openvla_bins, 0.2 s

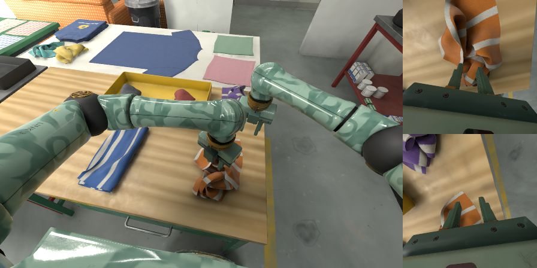R 170 -16 614, 0 62 78, 92 31 -24, 40. L 44 87 534, -3 59 81, 75 55 -38, 30. Base. Head 10 52. Camera 1406, 0 -62 -79

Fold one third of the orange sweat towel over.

126 128 128 128 113 109 93 127 129 128 131 126 131 70 128 128 128 128 128
